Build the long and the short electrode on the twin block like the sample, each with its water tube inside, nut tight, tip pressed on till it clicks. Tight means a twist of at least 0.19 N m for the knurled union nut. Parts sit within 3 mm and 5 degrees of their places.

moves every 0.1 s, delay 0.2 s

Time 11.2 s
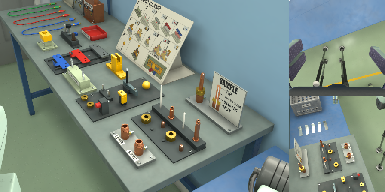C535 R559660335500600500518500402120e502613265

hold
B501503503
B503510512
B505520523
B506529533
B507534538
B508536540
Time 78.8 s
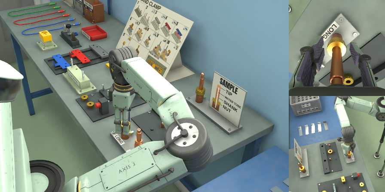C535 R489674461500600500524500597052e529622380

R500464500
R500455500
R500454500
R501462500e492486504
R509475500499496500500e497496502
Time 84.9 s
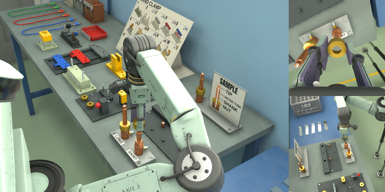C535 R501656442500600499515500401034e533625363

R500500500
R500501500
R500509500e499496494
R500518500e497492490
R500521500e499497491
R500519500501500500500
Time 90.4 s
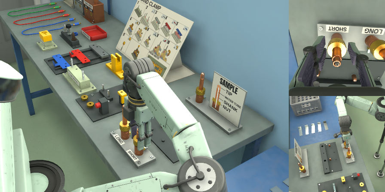C535 R501673442500600500425500566045e535630360

R501500500500441500500e500499500
R500500500500441500500e500500501
R500500500500441500500e499497499
R500500500500442500500e500501501
R500500500500441500500e500499499
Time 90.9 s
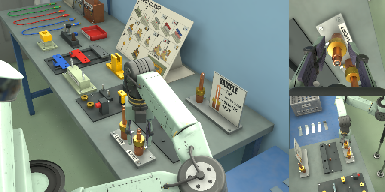C535 R501673442500600500402500478045e535630360

R500500500500440500500e501503501
R500500500500440500500e500499499
R500500500500440500500e500501501
R500500499500442500500e499498499
R500500500500442500500e501503500
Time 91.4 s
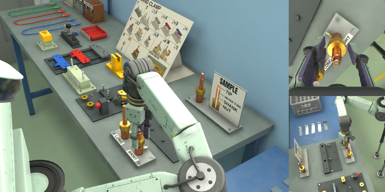C535 R501673442500600500480500402045e535630360

R501500500500442500500e500500500
R500500501500441500500e501502500
R500500500500441500500e499497499
R500500500500442500500e501503500
R500500500500451500500e499496499
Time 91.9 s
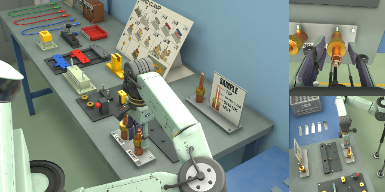C535 R501673442500600500574500433045e535631360

R500500500500460500500
R500500500500477500500e500500500
hold
hold
hold
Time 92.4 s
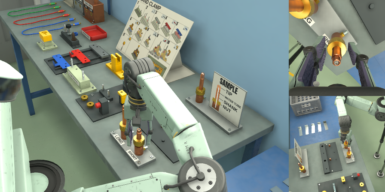C535 R501673442500600500600500494045e535631360

R500500500500504500460
R500500500500510500460
R500500500500523500460
R500500500500536500462
R500500500500548500500
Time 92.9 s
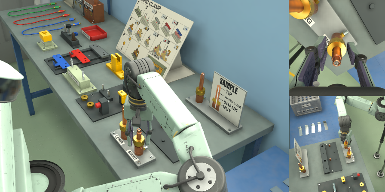C535 R501673442500600500599500485035e535629359

R500500500500554500500
R500500500500558500500e495488498
R500500500500559500500e497494499
R500500500500559500500e500500500
R500500500500560500500e501502501
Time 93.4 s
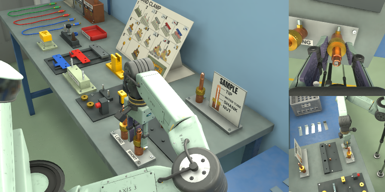C535 R501673442500600500558500419034e532622357

R500500500500560500500e500500501
R500500500500560500500e499499501
R500500500500559500500e499497500
R500500500500558500500e501502501
R500500500500559500500e500500501
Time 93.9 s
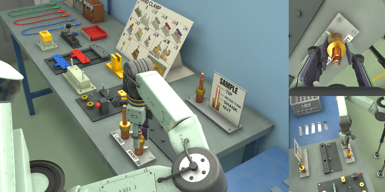C535 R501673442500600500450500414034e532622357

R500500500500559500500e501503501
R500500500500560500500e499497499
R500500500500560501500e500500499
R500500500500559500500e501502500
R500500500500559500500e500500500
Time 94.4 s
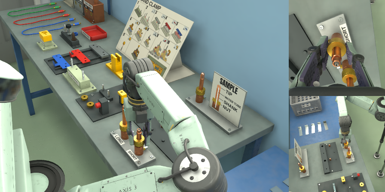C535 R501673442500600500401500490034e532622357

R500500500500559500500e500499499
R500500500500558500500e499497499
R500500500500559500500e501502500
R500500500500559500500e501502499
R500500499500559500500e501503500
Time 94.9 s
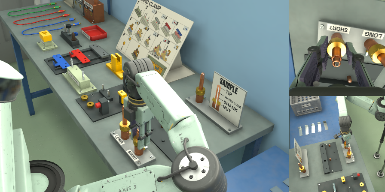C535 R501673442500600500449500586034e532622358

R500500499500557500500e499497498
R500500500500550500500e501502499
R500500500500540500500e501501498
R500500500500522500500
R500500499500509500500
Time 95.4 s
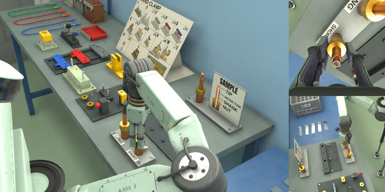C535 R501674442500600500536500593034e532622358

hold
hold
R500500500500496500514
R500500500500490500511
R500500500500476500500
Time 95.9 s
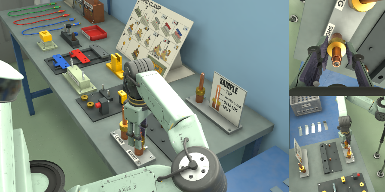C535 R501674442500600500554500584034e532621357

R500500500500462500500
R500500500500451500500e508523506
R500500500500445500500
R500501500500441500500e504512503
R500500500500441500500e502506502
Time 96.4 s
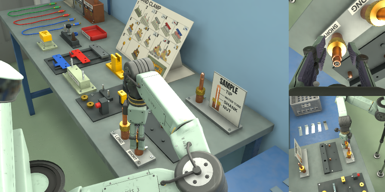C535 R501673442500600500498500600045e535630360

R500500500500442500500e499496499
R499500500500442500500
R500500500500441500500e499497499
R500500500500441500500e501503500
R501500500500442500500e499496498
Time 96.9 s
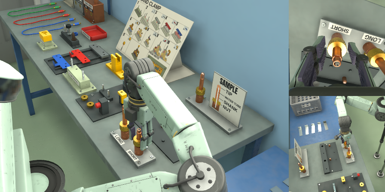C535 R501673442500600500418500557045e535631360

R499500500500442500500e500498499
R500500499500440500500e498494498
R500500500500442500500e500501500
R501500500500442500500e499498500
R500500500500442500500e501503501
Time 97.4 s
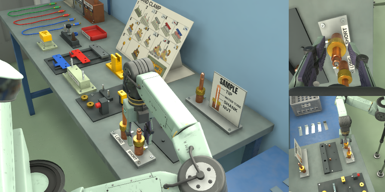C535 R501674442500600500415500448045e535630360

R500500500500442500500e500499500
R500500500500440500500e501503500
R500500500500441500500e499497499
R500500500500440500500e500501501
R500500500500442500500e499498501
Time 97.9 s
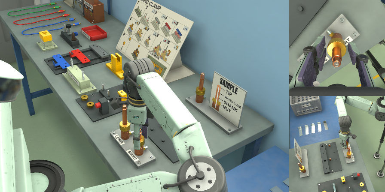C535 R501674442500600500501500400045e535630360

R500500500500442500500e501503500
R500500500500441500500e500500500
R500500500500442500500
R500500500500450500500e502507503
R500500500500460500500e499497499
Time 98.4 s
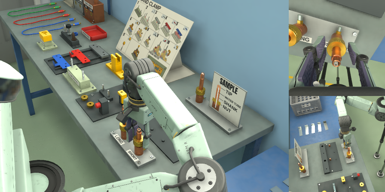C535 R501673442500600500587500450045e536632360

R500500500500476500500
Re498494498
hold
hold
R500500500500504500460
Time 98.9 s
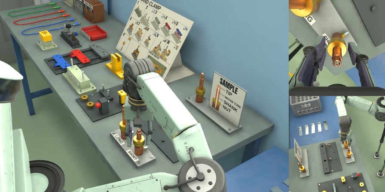C535 R501674442500600500600500496045e535631360

R500500500500510500460
R500500500500523500460
R500500500500537500460
R500500500500549500500
R500500500500556500500
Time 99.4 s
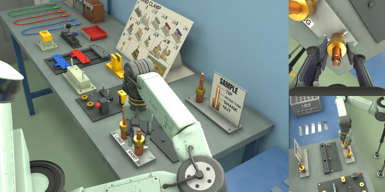C535 R501674442500600500597500474034e534627359

R500500500500558500500e496489497
R500500500500559500500e500500501
R500500500500559500500e500501501
R500500500500559500500e499499502
R500500500500559500500e499497500
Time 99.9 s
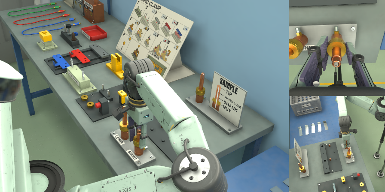C535 R501674442500600500531500405034e532622357

R500500500500560500500e501502502
R500500500500560500500e500501501
R500500500500558500500e501503501
R500500500500558500500e499498500
R501500500500559500500e500499500
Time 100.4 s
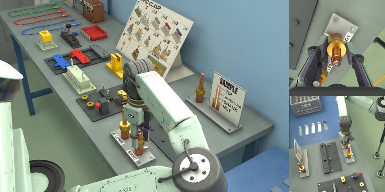C535 R501674442500600500441500419034e532622357

R501500500500560500500e501502500
R501500500500559500500e500500500
R500500500500559500500e499498500
R500500500500559500500e499497499
R500500499500559500500e501503500
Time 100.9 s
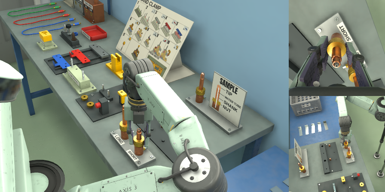C535 R501674442500600500400500509034e532622358

R500500499500560500500e499498499
R500500499500558501500e500500500
R500500499500559501500e500499499
R500500499500559500500e501503500
R500500499500558500500e501504500
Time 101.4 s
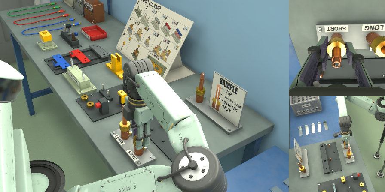C535 R501674442500600500467500594034e532622357

R500500499500552500500e502505501
R500500499500541500500
R500500499500524500500
hold
hold
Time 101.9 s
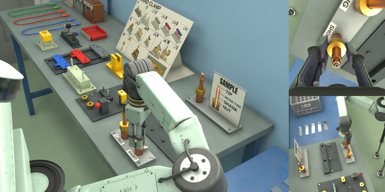C535 R501674442500600500547500588034e532622357

hold
R500500500500496500515
R500500500500489500511
R500499500500473500500
R500500500500457500500e508522506
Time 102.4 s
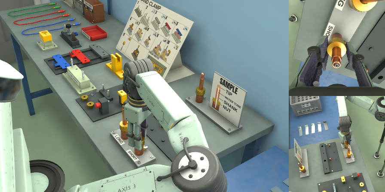C535 R501674442500600500552500585036e532621357

R499500500500447500500
R500501500500442500500
R500500500500440500500e502507503
R500500500500441500500e500501501
R500500500500442500500e499497500
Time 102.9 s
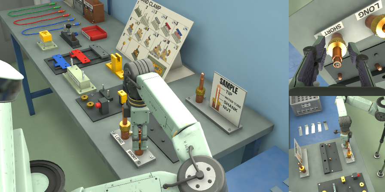C535 R501674442500600500470500595045e535631360

R500500500500441500500e500501501
R500500500500441500500e499497500
R499500500500441500500e500501501
R500500500500442500500e500499500
R500500500500440500500e501503501
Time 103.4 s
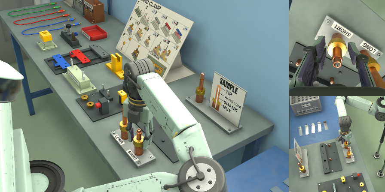C535 R501674442500600500405500532045e535631360

R500500500500442500500e499497500
R500500500500442500500e500501500
R500500500500442500500e499497499
R500500500500441500500e501502500
R500500500500441500500e500499499
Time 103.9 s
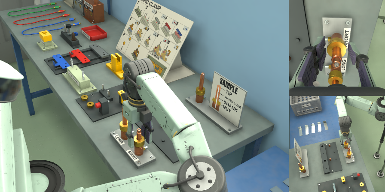C535 R501674442500600500431500428045e535631360

R500500500500442500500e501503500
R500500500500441500500e500500499
R500500500500441500500e500500500
R500500500500441500500e499497499
R500500500500441500500e500500500
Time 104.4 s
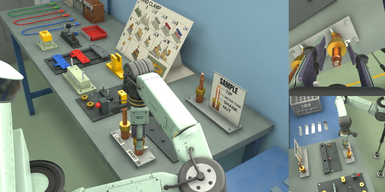C535 R501674442500600500528500404045e535631360

R501500500500442500500e500500500
R501500500500442500500
R500500500500447500500e503512505
R500500500500454500500
R500500500500471500500
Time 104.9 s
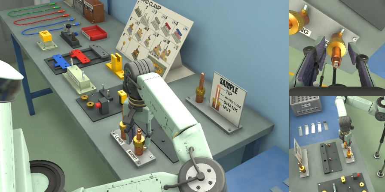C535 R501674442500600500597500475045e536634361

hold
hold
hold
R500500500500504500460
R500500500500510500460
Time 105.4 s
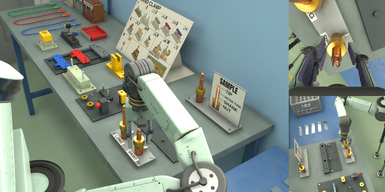C535 R501674442500600500600500509045e537636362

R500500500500522500460
R500500500500535499463
R500500500500547500500
R500500500500554500500
R500500500500558500500
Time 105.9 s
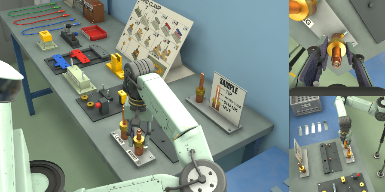C535 R501674442500600500596500472034e535631360

R500500500500559500500
R500500500500558500500e494483495
R500500500500559500500e496490498
R500500500500558500500e500501501
R500500500500558500500e499498500
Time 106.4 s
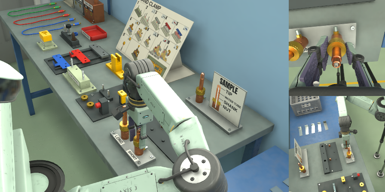C535 R501674442500600500537500407034e532622357

R500500500500559500500e500501501
R500500500500559500500e500499500
R500500500500559500500e501503501
R500500500500559500500e499497500
R500500500500558500500e500500499
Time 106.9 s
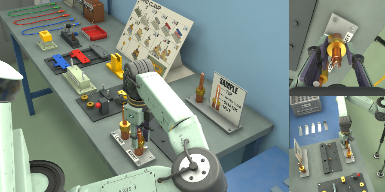C535 R501674442500600500431500427034e532622357

R500500500500557500500e501502501
R500500500500557500500e500501501
R500500500500559500500e502505501
R500500500500558500500e499498500
R501500500500559500500e500500500
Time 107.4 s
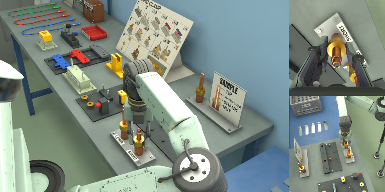C535 R501674442500600500402500521034e532623357

R500500499500557500500e498495499
R500500499500557500500e500501500
R500500499500558501500e500500500
R500500499500556501500e501503500
R500500499500551500500e498496499
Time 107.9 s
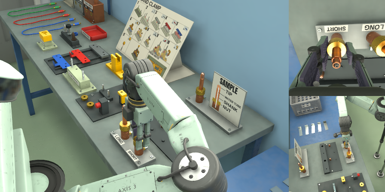C535 R501674442500600500459500591034e532622357

R500500499500544500500e499498500
R500500500500534500500e502504500
R500500500500524501500
R500500500499514500500
hold
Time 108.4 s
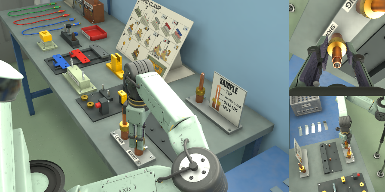C535 R501674442500600501542499591035e533623357

hold
hold
R500500499500500500515
R500500499500500500512
hold
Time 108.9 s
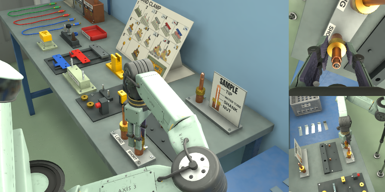C535 R501674442500600500549500587034e532622357

hold
hold
hold
R500495500
R500485500
R500473500e496491501
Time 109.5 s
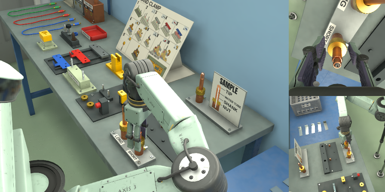C535 R501674442500600500549500587046e532622357

R500462501e494487502
R502461504500499500500e494487506
R506468510500496500500
R512483521500490500500
R520499534500484500500
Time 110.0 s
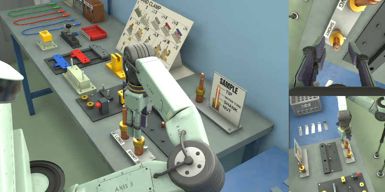C535 R501660442500600500549500587046e530617358

R524513542499480500500
R526520546500478500500
R526524546501477500500
R526526544501478499500
R522528537501478499500
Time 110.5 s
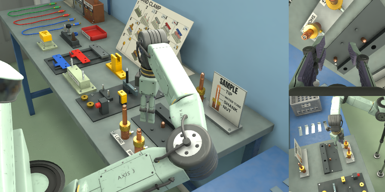C535 R511660459499600499523501597046e530620374

R516530528501478499500
R511529518501481499500
R506523509501487499500
R502515503501492499500
R500506501
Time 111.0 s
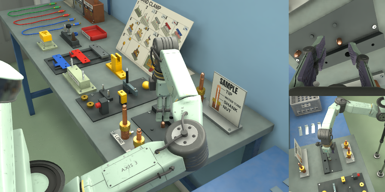C535 R521675476499600499483501599046e530632389

hold
hold
hold
R500507500500500500486
R500514500
R500518500
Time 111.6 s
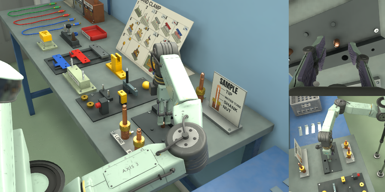C535 R521677477500600500478500598046e530632388

R501517500
R500513500
R500509500
R500504500
hold
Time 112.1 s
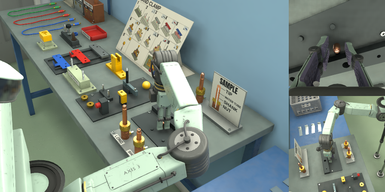C535 R521685477500600500478500598032e532636388

hold
R500500500500500500468
hold
hold
hold
hold
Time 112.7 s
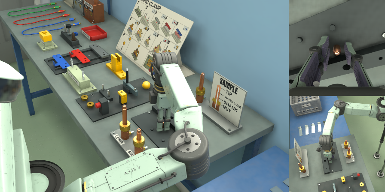C535 R521686477500600500478500598024e532636388

hold
hold
hold
R500498500
R500490500
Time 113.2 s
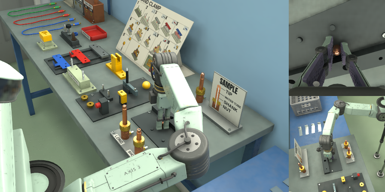C535 R521686477500600500478500598015e532636388

R499478499e498493501
R495464498
R490454495
R481451491
R473453487
